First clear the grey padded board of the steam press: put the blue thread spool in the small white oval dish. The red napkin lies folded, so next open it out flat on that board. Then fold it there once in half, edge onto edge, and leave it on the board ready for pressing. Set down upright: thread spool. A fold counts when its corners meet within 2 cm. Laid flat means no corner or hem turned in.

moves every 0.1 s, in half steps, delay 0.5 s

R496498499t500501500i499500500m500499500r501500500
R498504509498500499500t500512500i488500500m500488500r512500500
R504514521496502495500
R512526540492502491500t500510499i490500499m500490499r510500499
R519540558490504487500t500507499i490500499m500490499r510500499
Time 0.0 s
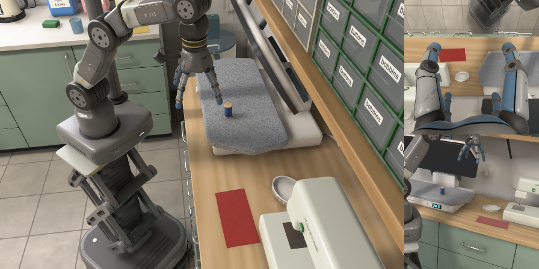C543 R493630439499600500562500578126t500427623i572500623m500572623r428500623e437600466

R523552571487504485500t500506500i489500500m500489500r511500500
R525556578487504485500t500505500i488500500m500488500r512500500
R529558580486504482500t500506500i488500500m500488500r512500500
R529558580486504482500t500507500i488500500m500488500r512500500
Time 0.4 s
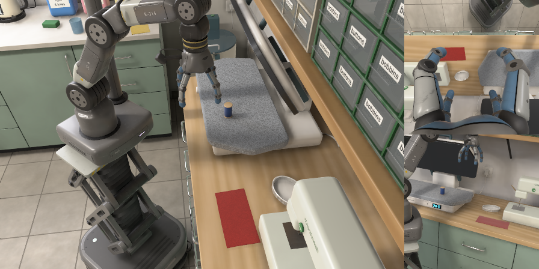C543 R495633442501600498563500578109t500438624i561500624m500561624r439500624e435599468

R527558579486506482500t500508500i495500500m500495500r506500500
R527558579486506482500t500508500i495500500m500495500r505500500
R529560580487504485500t500509500i496500500m500496500r504500500
R529560580487504485500t500499500i497500500m500497500r503500500
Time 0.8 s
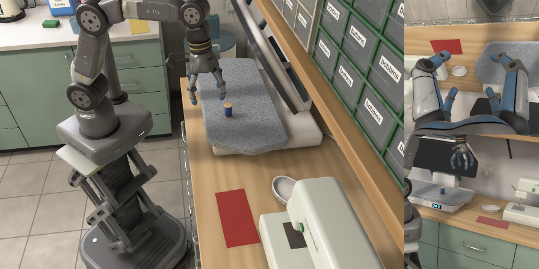C543 R501645457512599488565502576090t500446623i549500623m500549623r451500623e428594477

R527560579486504482500t500509498i483500496m500483496r517500496
R526560581486504482500t500505500i499500500m500499500r501500500
R525558578488504483500t500512498i487500497m500487497r512500497
R525556572489504484500t500500501i507500502m500507502r493500502
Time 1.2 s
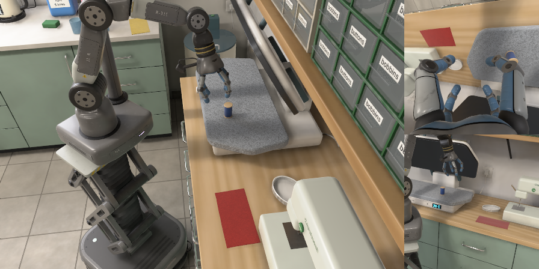C543 R509660477525593474569502572070t500457623i540500623m500540623r460500623e428594485

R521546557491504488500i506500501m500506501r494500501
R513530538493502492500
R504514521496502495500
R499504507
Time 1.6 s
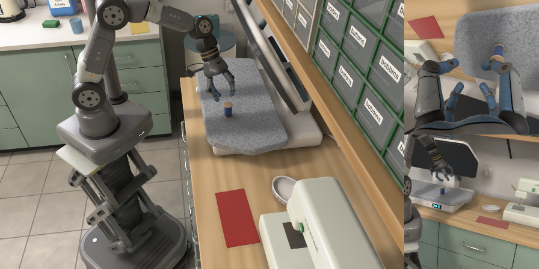C543 R515672492534587464571501570056t500463622i532500622m500532622r468500622e434597491

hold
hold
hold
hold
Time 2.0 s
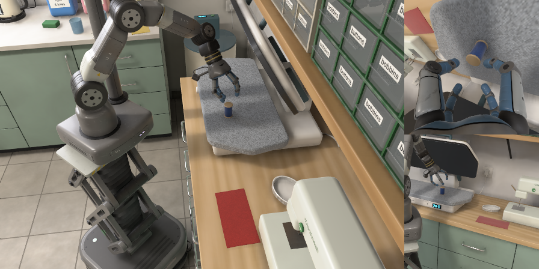C543 R520681503540581457573500568061t500462623i537500623m500537623r463500623e442604501

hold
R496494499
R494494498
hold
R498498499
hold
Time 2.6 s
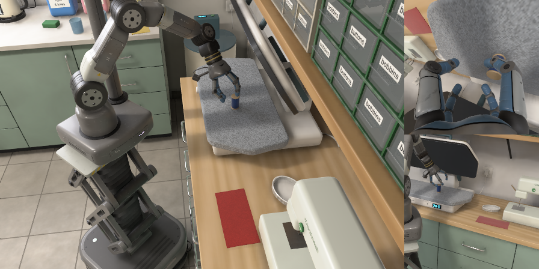C543 R520681503540581457573500568062t500462623i538500623m500538623r463500623e442604501

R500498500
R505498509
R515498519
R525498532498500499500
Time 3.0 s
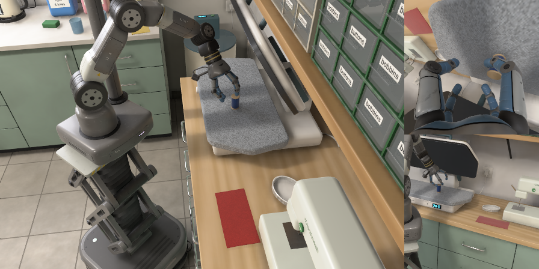C543 R520681503540581457573500568062t500462623i538500623m500538623r463500623e442604501

R532498537
R527498531
R517498521
R506498512
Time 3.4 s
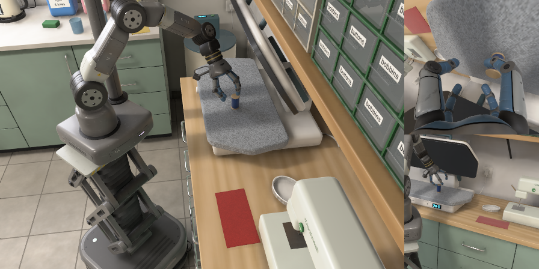C543 R522681505540581457573500568062t500462623i538500623m500538623r463500623e444605502

hold
hold
R497500498
R494512498
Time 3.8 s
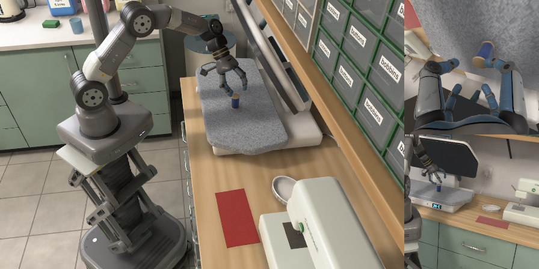C543 R528681512540581456573500568062t500462623i538500623m500538623r463500623e448610506

R490524497
R490532497
R491534498
R494530498
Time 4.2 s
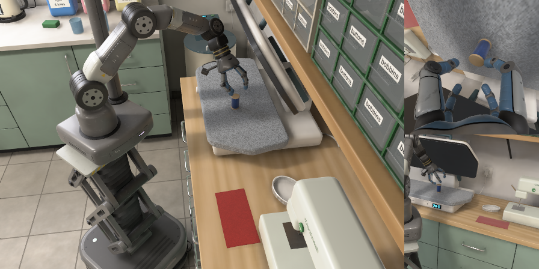C543 R528681513540581457573500568062t500462623i538500623m500538623r463500623e449612507

R496524499
R497514498
hold
hold
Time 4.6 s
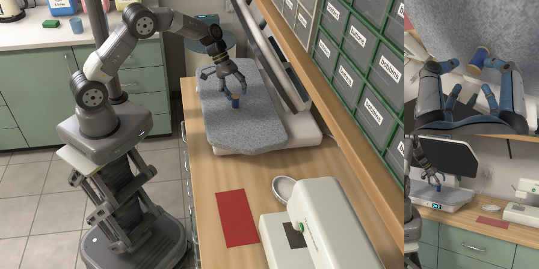C543 R527687512540581457573500568062t500462623i538500623m500538623r463500623e449612507

R497496500
hold
hold
Rt500518500i491500500m500490501r508500500
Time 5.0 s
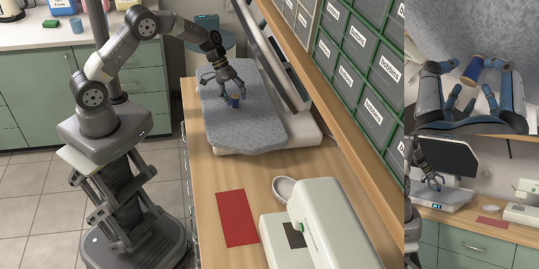C543 R527692512540581457573500568062t500462623i538500623m500538623r463500623e450614508

Rt500518501m500491502
Rt500518500i492500500m500491502
Rm500489500r503500500
Rm500487498
Rm500489498
Rt500501499m500487497
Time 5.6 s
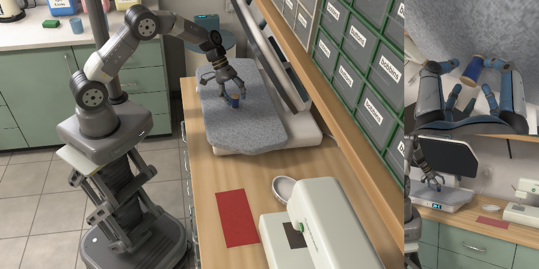C543 R527692512540581457573500568050t500471624i534500623m500534624r466500623e450614508

Rt500503498m500486496
Rt500506496m500485495
Rt500509495m500484494
Rt500513493i499500500m500484492
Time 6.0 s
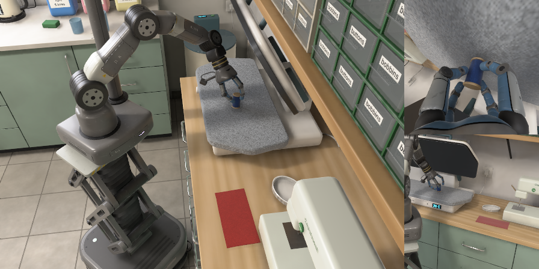C543 R527692512540581457573500568028t500482624i529500623m500524625r470500623e450614508

Rt500516493
R498496499
R498480499
R499462494
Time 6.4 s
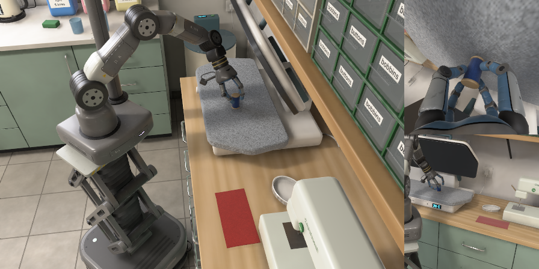C543 R527692512540581457573500568025t500480624i529500623m500518624r470500623e450614508

R506448479503498500500
R516444457503496500500
R527460430500494500500
R536482409498492499500
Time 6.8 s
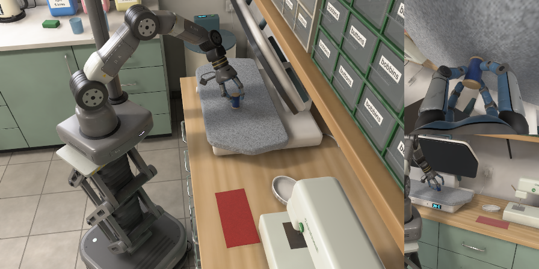C543 R527691512540581457573500568024t500482623i529500623m500520625r470500623e450613507

R539494401500490500500
R539496401500490500500
R540498402498490499500
R539502401498490499500
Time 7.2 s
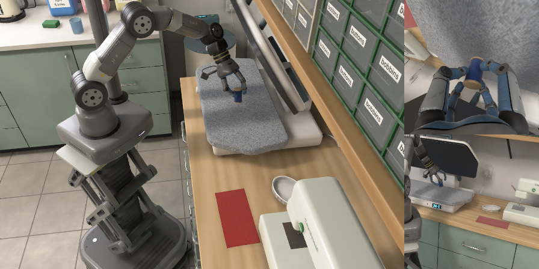C543 R530681506541581459572499570024t500483623i529500623m500520625r470500623e448609501

R539506401500492497500
R539512401500492497500
R538518403498490499500
R538520405500490500500
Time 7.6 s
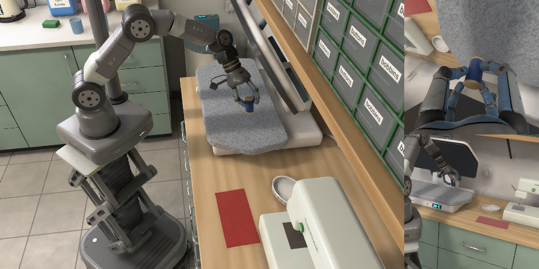C543 R539680484543581462567500575024t500483623i529500623m500520625r470500623e452609491

R538524405500490500500
R537530407498490499500
R533540412498490499500
R530550422500492497500
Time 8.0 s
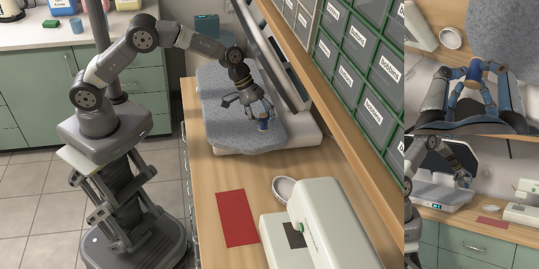C543 R547682466546581464562499578024t500483623i529500623m500520625r470500623e456613484

R523558437500494497500
R517560452498498499500
R511550470
R505536484
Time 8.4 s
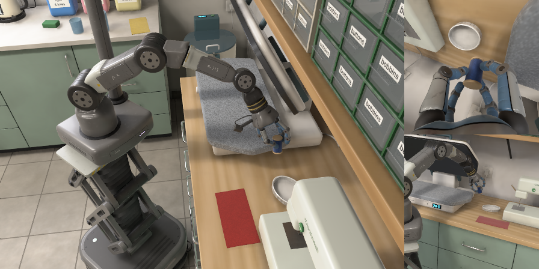C543 R557690443549582468555500584024t500483623i529500623m500520625r470500623e464628470

R501518493
hold
hold
hold
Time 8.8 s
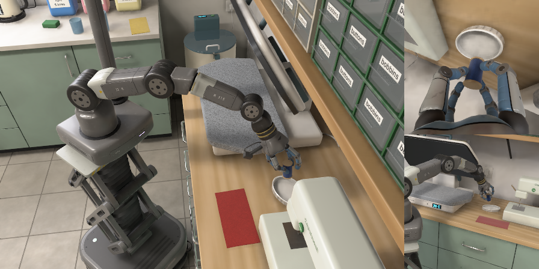C543 R562703430550581470552500585024t500483623i529500623m500520625r470500623e469644464

hold
hold
R496496502
hold
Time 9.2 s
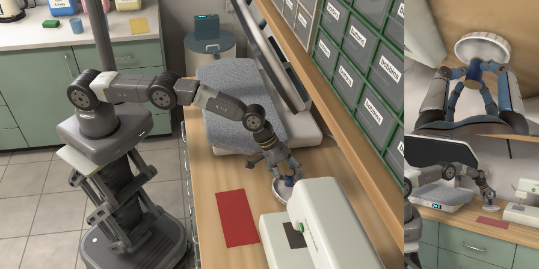C543 R563706428550581470552500585024t500483623i529500623m500520625r470500623e469648464

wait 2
R496498499503500500500
R494500498506500499500
R494504495507500501500
R494504495507500501500
R492504497507500501500
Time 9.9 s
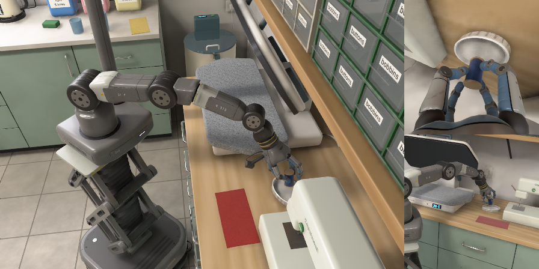C543 R563706429550581470552500585024t500483623i529500623m500520625r470500623e469647464

R492504497507500501500
R492504497509500502500
R492502497510500500500
R494504495
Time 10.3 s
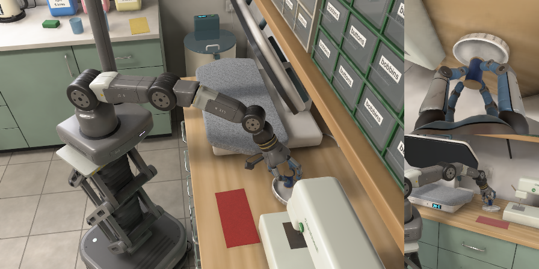C543 R562707428550582473552496585024t500483623i529500623m500520625r470500623e469648463

R497504498503500500500
R497506500
R496508502
R494506501
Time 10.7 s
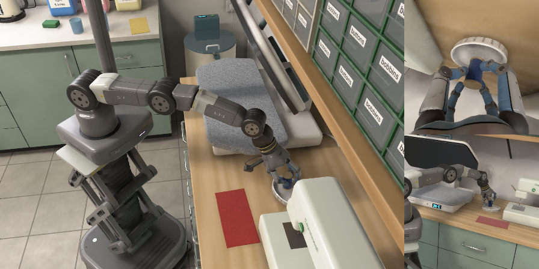C543 R561709428549585479552490585024t500483623i529500623m500520625r470500623e469651460

R496504499
R497504500
R497506500
R496508499
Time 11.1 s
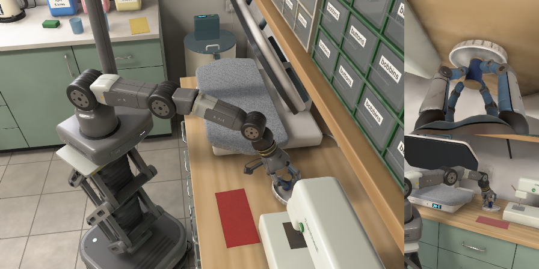C543 R562711427549585480552489585024t500483623i529500623m500520625r470500623e469654460

R496496499
hold
hold
hold
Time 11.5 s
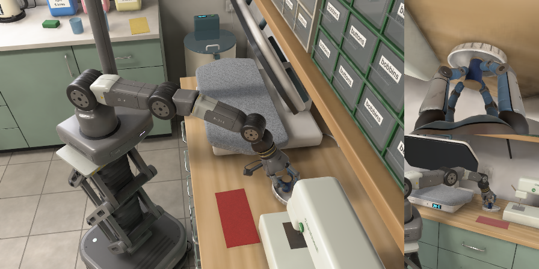C543 R562713427549585480552489585024t500483623i529500623m500520625r470500623e469655460

hold
hold
Rt500497500i502500500m500503500r495500500
Rt500483500i503500500m500510500r485500501
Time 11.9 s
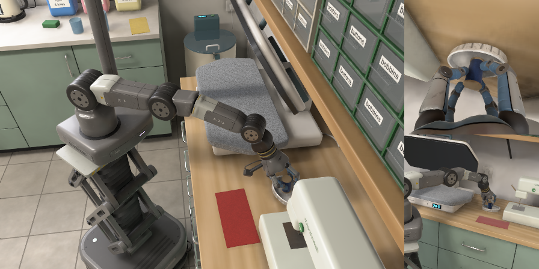C543 R562713427549585480552489585023t500483623i529500623m500520625r470500623e469655460

Rt500487498i505500500m500508499r485500501
Rt500485498i502500500m500509499r486500500
Rt500491500i500500499m500510499
Rt500496502i499500500m500507500r496500499
Ri499500500m500504500
hold
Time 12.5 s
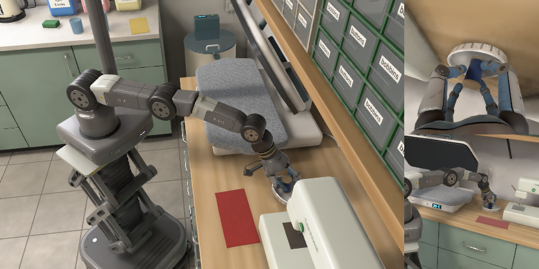C543 R562713427549585480552489585041t500472622i532500623m500527624r460500624e469655460

hold
hold
R489484504m500500499
R481468505
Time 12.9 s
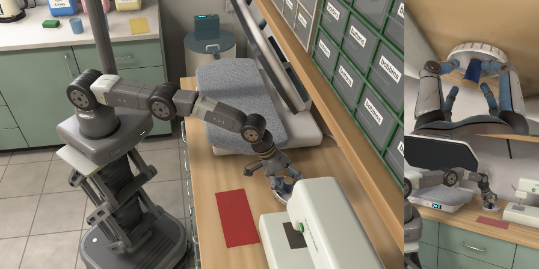C543 R562713427549585480552489585057t500464623i532500623m500535624r452500623e469655460

R468452503
R455446493500500503500
R442458467501502506500
R434478441502502507500
R431492429504502508500
R431498426503502510500
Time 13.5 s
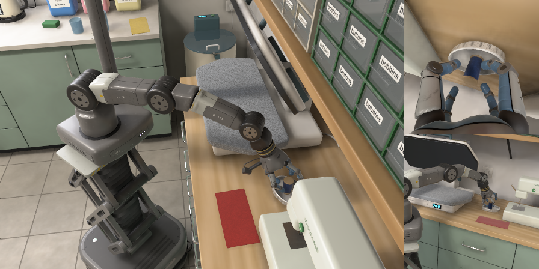C543 R559709428549585480552489585056t500465623i532500623m500535623r452500623e467642460

R430502428501502511500
R430508428505502514500
R432516427507504521500
R436524430506506525500
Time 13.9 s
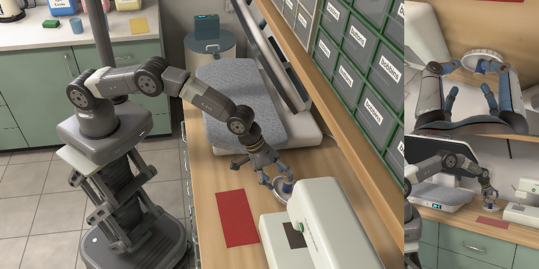C543 R549702421547586480553490584056t500465623i532500623m500535623r452500623e462631457

R442528435506506525500
R449528442506506522500
R459522458505504516500
R472512474504502511500
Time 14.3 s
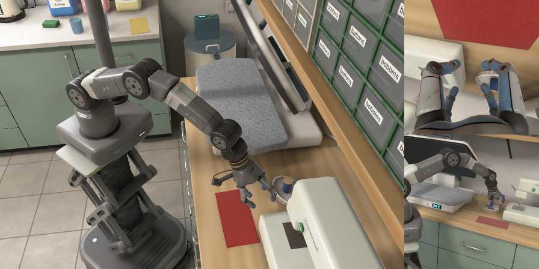C543 R532703403538591483555493583056t500465623i532500623m500535623r452500623e456630447

R484504488
hold
hold
hold
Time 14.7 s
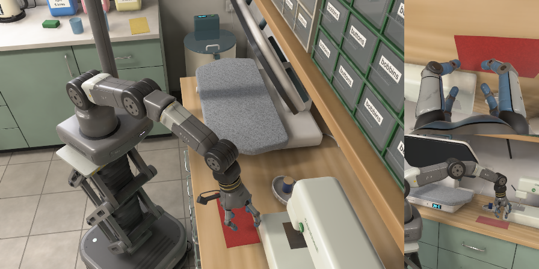C543 R520710390520597486559499581056t500465623i532500623m500535623r452500623e456643439

hold
Rt500507500i511500500m500493500r495500500
Ri519500501
Ri519500501
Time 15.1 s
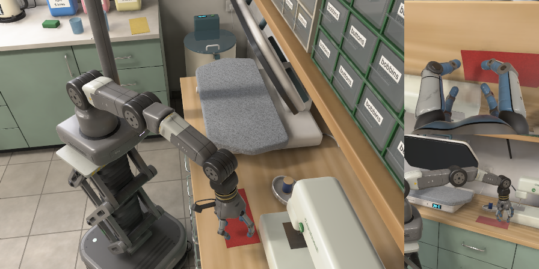C543 R517711387517598488560500580056t500465623i532500623m500535623r452500623e455647438

Ri519500499
Ri519500497
Ri519500496
Ri519500495
Ri519500493
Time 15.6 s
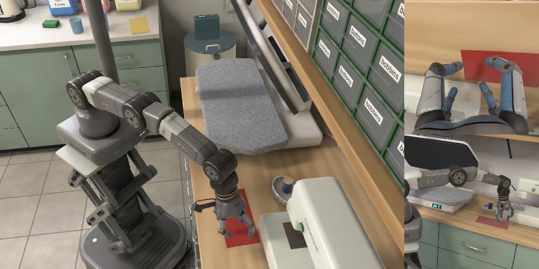C543 R517711388517598488560500580045t500471623i544500624m500530623r448500623e455647438

Ri517500493
Ri513500494
Ri510500495
Ri508500496
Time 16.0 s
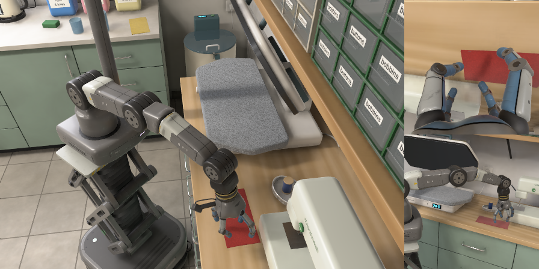C543 R517711388517598488560500580042t500472623i568500621m500528623r448500623e455647438

R497500500i506500496
R498512499i506500497
R502526497i505500497
R502532497i505500496
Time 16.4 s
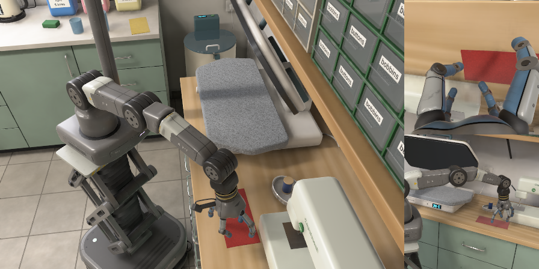C543 R517711388517598488560500580042t500472623i585500614m500528623r448500623e455647438

R502530497498500499500i504500497
R500516500
hold
Ri501500499
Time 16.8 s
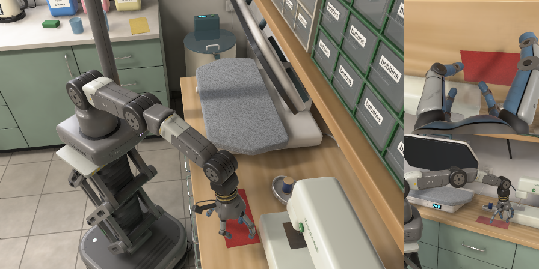C543 R518714387517598488560500580042t500472623i594500610m500528623r448500623e456651438

hold
R497498500
R497502500500502500500
R494506501502502501500
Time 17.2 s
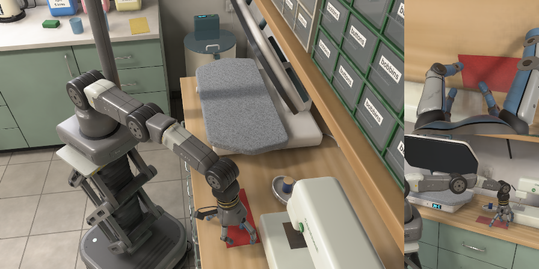C543 R519719387517598487560500580042t500472623i598500607m500528623r448500623e456656438

R493508502e500540500
R496506502e500518500
R496506502e503498500
R496504502
R496508502
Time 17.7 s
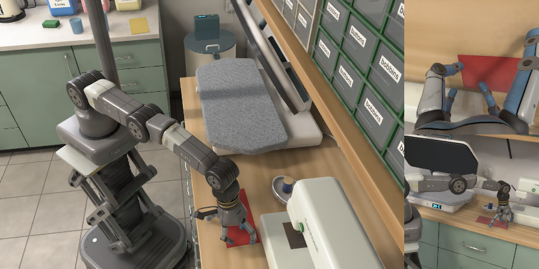C543 R519719387517598487560500580042t500472623i597500607m500528623r448500623e456657438

R497496500i501500499
R497496500i502500498
hold
hold
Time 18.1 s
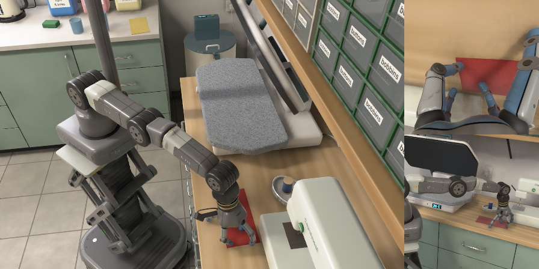C543 R518721387517598488560500580042t500472623i597500607m500528623r448500623e456660438

hold
Ri502500498
Ri503500498
R497500500
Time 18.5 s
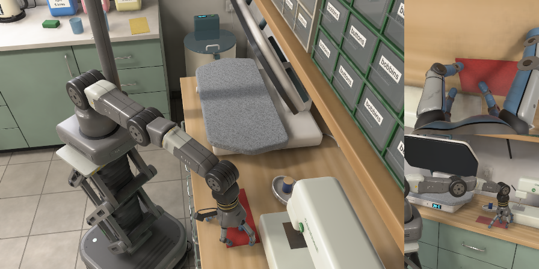C543 R518721387516598488560500580042t500472623i598500607m500528623r448500623e456660438

R497502500i502500498
R497502500i499500501
R497504500i496500503
Ri495500504
Ri495500504
Ri495500503
Ri496500503
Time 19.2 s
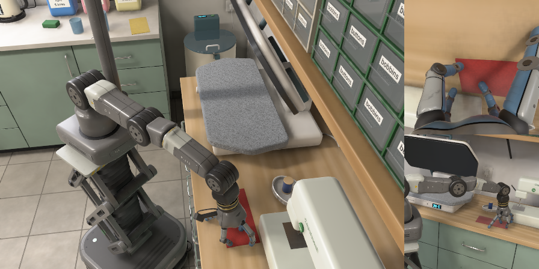C543 R518722387517598487560500580042t500472623i600500604m500528623r448500623e456660438

R501504498i498500502e498514499
R502500504500500500500i501500500e500490503
R501494511i502500498e505458504
R498494519503500502500i502500498e506456505
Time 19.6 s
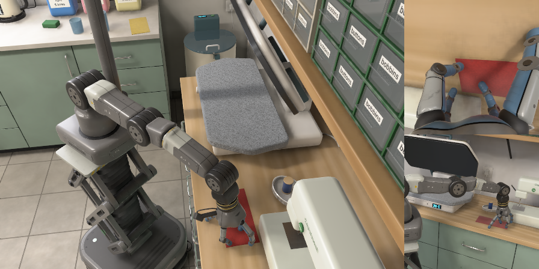C543 R518722387516598488560500580042t500472623i597500607m500528623r448500623e456661438

R496498525505500504500e504470508
R494514521i503500497e502488504
R494512511i504500496
hold
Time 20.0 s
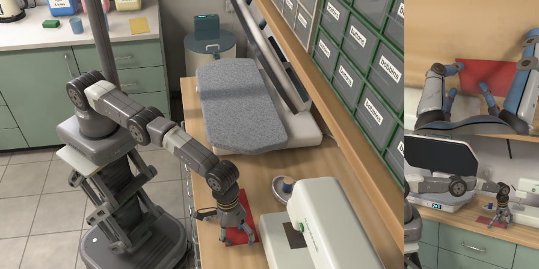C543 R518722388515598488560500580042t500472623i598500607m500527623r448500623e456660438

R498498499500500500500i502500498m500501501
hold
hold
hold
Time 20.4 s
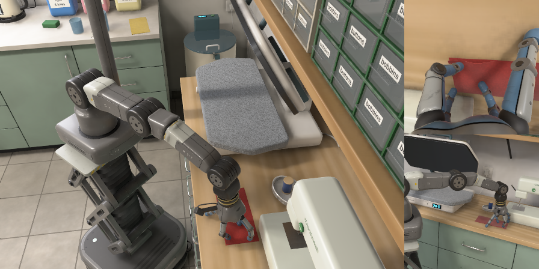C543 R517722392513599490560500580042t500472623i597500608m500527623r448500623e457653439

hold
R484504511502500501500i499500500
R472506519503500502500
R470502519i500500499
